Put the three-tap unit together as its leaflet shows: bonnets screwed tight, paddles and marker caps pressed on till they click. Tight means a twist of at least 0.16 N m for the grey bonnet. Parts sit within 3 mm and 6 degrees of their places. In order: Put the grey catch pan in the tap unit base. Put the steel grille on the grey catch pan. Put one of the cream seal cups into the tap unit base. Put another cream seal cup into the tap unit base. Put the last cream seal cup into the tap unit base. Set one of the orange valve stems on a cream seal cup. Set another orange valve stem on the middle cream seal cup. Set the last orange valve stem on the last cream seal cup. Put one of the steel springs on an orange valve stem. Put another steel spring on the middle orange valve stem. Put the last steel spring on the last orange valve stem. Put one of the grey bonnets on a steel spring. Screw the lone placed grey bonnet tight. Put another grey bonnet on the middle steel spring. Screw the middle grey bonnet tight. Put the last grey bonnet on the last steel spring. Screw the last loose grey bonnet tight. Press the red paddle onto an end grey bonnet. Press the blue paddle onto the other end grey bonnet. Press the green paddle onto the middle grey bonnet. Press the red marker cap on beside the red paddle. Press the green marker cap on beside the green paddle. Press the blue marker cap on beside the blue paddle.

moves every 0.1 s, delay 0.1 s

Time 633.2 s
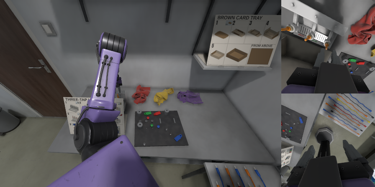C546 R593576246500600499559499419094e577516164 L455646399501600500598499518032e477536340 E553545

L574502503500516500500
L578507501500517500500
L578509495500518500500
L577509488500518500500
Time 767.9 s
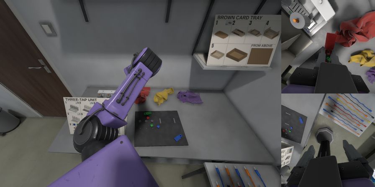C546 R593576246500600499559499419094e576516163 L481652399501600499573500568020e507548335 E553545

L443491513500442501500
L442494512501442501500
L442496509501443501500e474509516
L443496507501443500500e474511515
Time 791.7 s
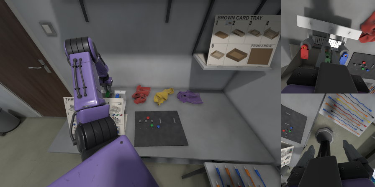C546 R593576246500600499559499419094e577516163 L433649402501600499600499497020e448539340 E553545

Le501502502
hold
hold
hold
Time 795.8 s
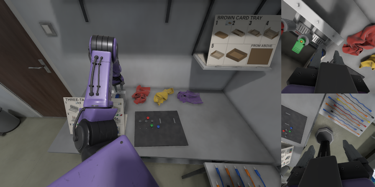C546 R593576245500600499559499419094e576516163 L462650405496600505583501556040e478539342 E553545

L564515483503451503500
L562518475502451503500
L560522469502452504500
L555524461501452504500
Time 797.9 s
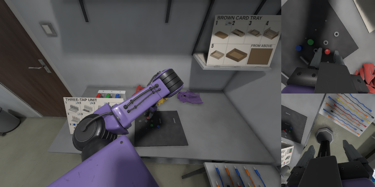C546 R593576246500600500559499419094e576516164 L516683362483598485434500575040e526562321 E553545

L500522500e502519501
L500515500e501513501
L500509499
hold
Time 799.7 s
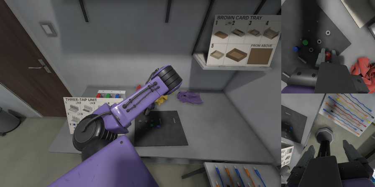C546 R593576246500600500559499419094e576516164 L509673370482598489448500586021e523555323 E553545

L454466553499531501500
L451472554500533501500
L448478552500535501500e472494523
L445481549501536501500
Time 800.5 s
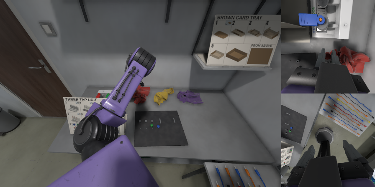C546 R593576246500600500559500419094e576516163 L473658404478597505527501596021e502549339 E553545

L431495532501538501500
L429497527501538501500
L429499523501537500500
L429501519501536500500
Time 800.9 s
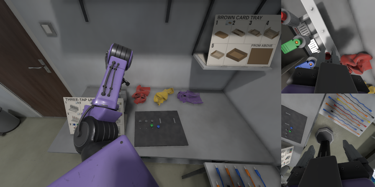C546 R593576246500600500559500419094e576516163 L448656415483597515569501573021e480548346 E553545

L430503516501536500500
L434506512501534501500
L446508508501527501500
L460508504501520501500
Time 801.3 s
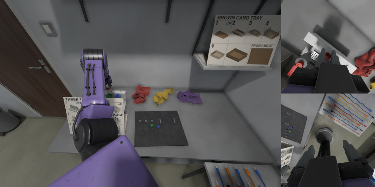C546 R593576246500600500559499419094e577516163 L423657421491597521593501536021e454551347 E553545

L473508502501513501500
L483508501500509500500
L491505501
hold
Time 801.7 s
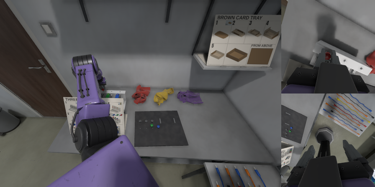C546 R593576246500600500559499419094e576516163 L413660422494597523598501520021e442557346 E553545

hold
hold
hold
L500502500
L499504500
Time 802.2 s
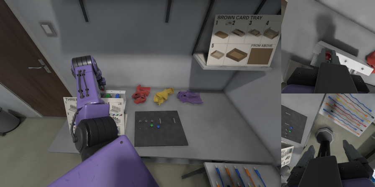C546 R593576246500600499559499419094e576516163 L413660422495597523598501520021e441559346 E553545

L499506500
L500507500
hold
hold
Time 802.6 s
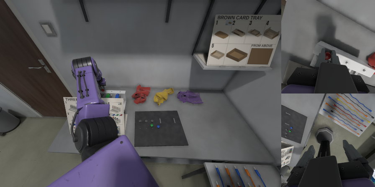C546 R593576246500600499559499419094e576516163 L413663422495597523598501520021e441560346 E553545

hold
L500506499
L500510499
L499510500
hold
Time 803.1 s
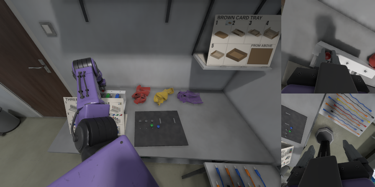C546 R593576246500600500559499419094e576516164 L413664422494597523598501520021e440562347 E553545

hold
L500507499500500500500
hold
hold
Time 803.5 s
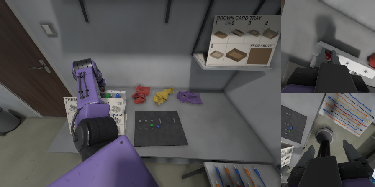C546 R593576246500600500559500419094e576516164 L413664423494597524598501520021e440562347 E553545

hold
L500503500
L499500500
L499499500
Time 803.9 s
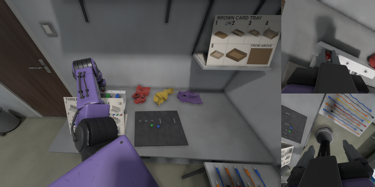C546 R593576246500600500559500419094e576516164 L413664423494597524598501520021e440562347 E553545

hold
hold
L500499500500500500515
hold
hold
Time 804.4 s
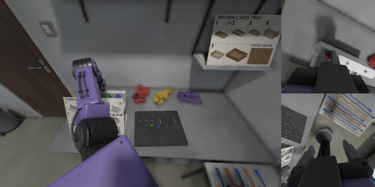C546 R593576246500600499559499419094e576515163 L413664422494597523598501520033e440561346 E553545

hold
L500498500
L501486500
L505472500500502500500
L522462501499512500500
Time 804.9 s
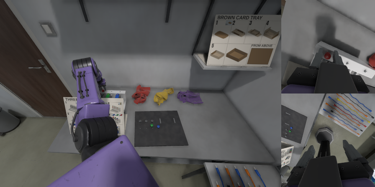C546 R593576246500600499559499419094e577515163 L413661422495597523598501520036e442558346 E553545

L541462500498523500504
L558471498497533500500
L567482495497539500500
L570492492497543500500
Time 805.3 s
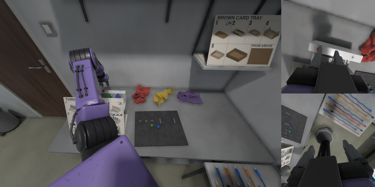C546 R593576246500600499559499419094e576516164 L428649422501598522600501490040e445547343 E553545

L570498490497545501500
L569501487497546501500
L567503483497547502500
L565505479497547502500
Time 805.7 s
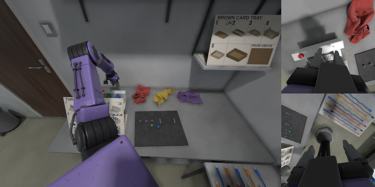C546 R593576246500600499559499419094e577515163 L450648419509598516583501445040e447544343 E553545

L562508475497547503500
L560511471498546502500
L558513468498547503500
L556514465499547503500
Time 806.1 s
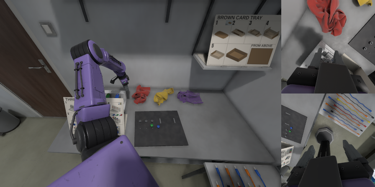C546 R593576246500600499559499419094e576516163 L475651409512599505531501405040e452544344 E553545

L553515462499547503500
L550515459500546503500
L547515457500546503500
L544516454501546502500
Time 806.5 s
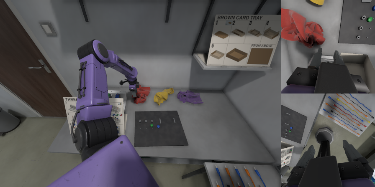C546 R593576246500600499559499419094e576516163 L492656397509600498479500402040e457544345 E553545

L541518452501545502500e518502503
L538519450502544502500
L534521447502544502500
L532523445502543502500
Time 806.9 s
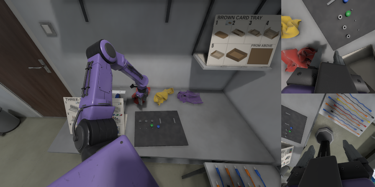C546 R593576246500600499559499419094e576516163 L508663380504600496429500429040e464544346 E553545

L530525443502542501500
L527527442502540501500
L524530444502538500500
L518530454502530500500
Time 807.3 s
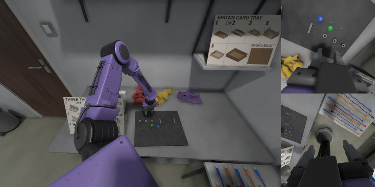C546 R593576246500600499559499419094e576515163 L520673357499600499402499481040e484545344 E553545

L513528467501521499500
L507519483
L502509493500504499500
hold
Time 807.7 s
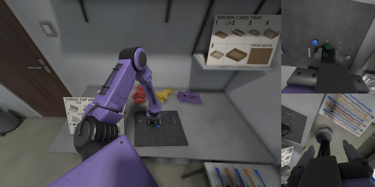C546 R593576246500600499559499419094e576516164 L524682346499600500400499506040e494549342 E553545

hold
hold
L500510501
L499520501
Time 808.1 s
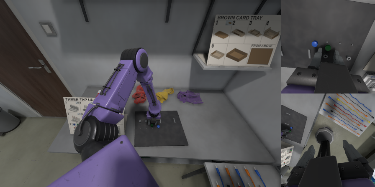C546 R593576246500600499559499419094e577516163 L524682346500600500400500507040e495549342 E553545

L499525501
L500521501
L501515500
L501509500
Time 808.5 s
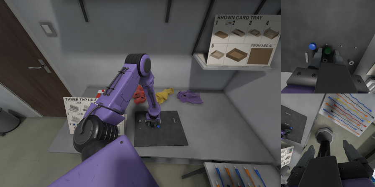C546 R593576246500600499559499419094e576516163 L524690346500600500400500506040e499555342 E553545

hold
L500501500
L500500500
L500500500500500500473
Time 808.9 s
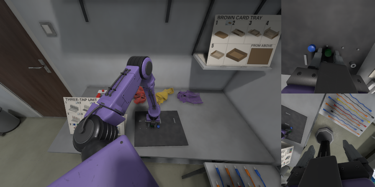C546 R593576246500600500559499419094e576516163 L524692346500600500400500506040e500557343 E553545

hold
hold
hold
hold
hold
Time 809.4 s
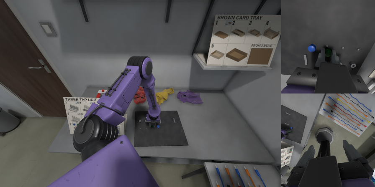C546 R593576246500600499559499419094e576516163 L524692346500600500400500506021e500557343 E553545

L500487500e491489501
L499473503500498500500e482479501
L494462518500489500500e466474505
L488460534500478501500e454476508
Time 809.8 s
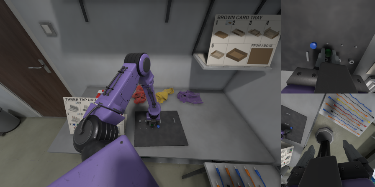C546 R593576246500600499559499419094e576515163 L524686347500600500400500505021e498553342 E553545

L481464548500468500500e448484510
L476470556500462500500
L472476559500458500500
L470479559500457501500
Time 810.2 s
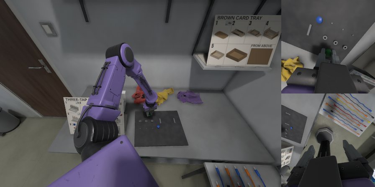C546 R593576246500600500559499419094e577516163 L518674364500600501406500465021e481547346 E553545

L466482556500456501500
L463484554500455500500
L458487552500454500500
L455488550500454500500
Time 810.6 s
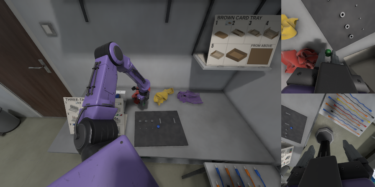C546 R593576246500600500559500419094e576516164 L505667385500600500439500421021e470546347 E553545

L451489547500454501500
L449489543500453501500
L446490538500453501500
L444491534500454500500
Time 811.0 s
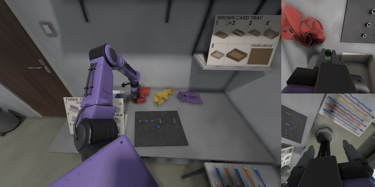C546 R593576246500600500559499419094e577516163 L487663402500600499494499400021e463549348 E553545

L441492530501454500500
L439494527501454500500
L437495523500455501500
L435496519500456501500
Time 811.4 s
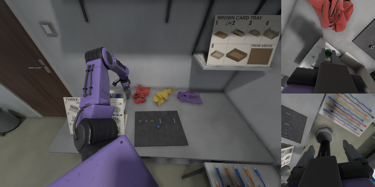C546 R593576246500600500559499419094e577516163 L466661413500600500550499414021e458552348 E553545

L435497516500458501500
L438499513500461500500
L450500508500469500500
L463502504500478500500
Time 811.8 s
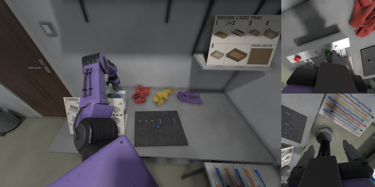C546 R593576246500600500559499419094e577516163 L441660419501600499589499454021e450559349 E553545

L476503502500485501500
L484504501500490501500
L492503501
L496502500
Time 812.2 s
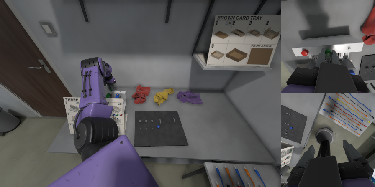C546 R593576246500600500559499419094e576516163 L434661419500600499595500467021e448562349 E553545

hold
hold
hold
L501501499
L501502499
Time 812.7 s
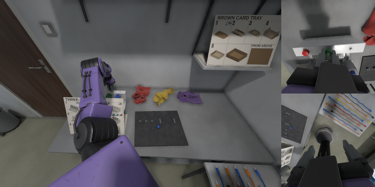C546 R593576246500600499559499419094e577516163 L433661419500600499595500468021e448563349 E553545

hold
hold
hold
L500503499
L500506499
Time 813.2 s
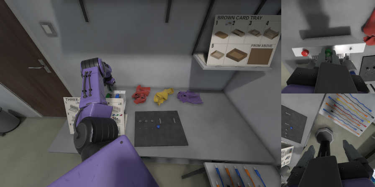C546 R593576246500600499559499419094e577516163 L433662419500600499595500468021e448563349 E553545

L500506499
hold
hold
hold
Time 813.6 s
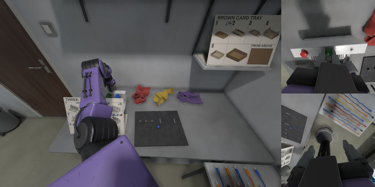C546 R593576246500600499559499419094e577516163 L433664419500600499595500468021e448564349 E553545

L500505499
L501510499
L501510499
L501509499
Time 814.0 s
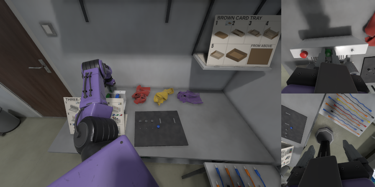C545 R593576246500600500559500419094e577516164 L433665420500600500595500468021e448565350 E553545

hold
hold
hold
L500504499
L500499499
